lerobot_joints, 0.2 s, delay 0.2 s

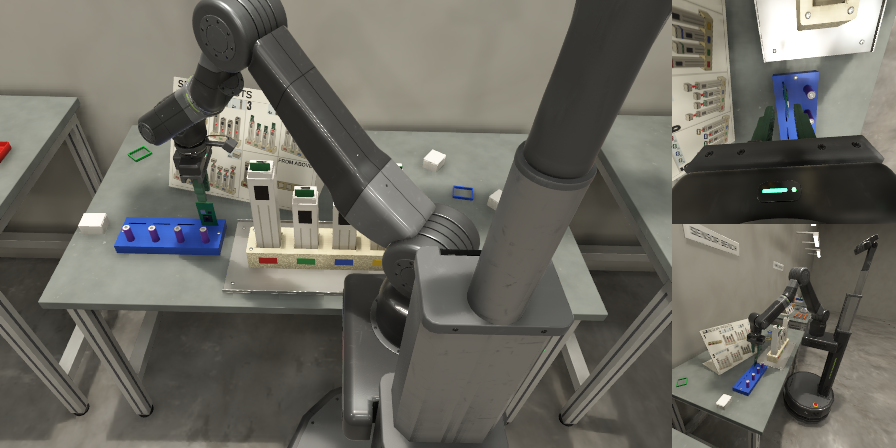R joints -58 58 70 0 52 -32, 427 468 143, 0 -1 -100, -100 0 0, 28. Torso joints 499. Base. Camera -431 152 926, 70 0 -72, 2 -100 2
{"j1.pos": -58.1, "j2.pos": 58.0, "j3.pos": 70.1, "j4.pos": 0.0, "j5.pos": 52.2, "j6.pos": -31.8, "grip.pos": 25, "t1.pos": 499.2, "forward.pos": 0.0, "left.pos": 0.0, "turn_left.pos": 0.0}

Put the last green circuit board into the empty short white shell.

{"j1.pos": -58.2, "j2.pos": 59.2, "j3.pos": 69.7, "j4.pos": 0.0, "j5.pos": 51.2, "j6.pos": -31.7, "grip.pos": 25, "t1.pos": 499.2, "forward.pos": 0.1, "left.pos": -0.2, "turn_left.pos": 0.0}
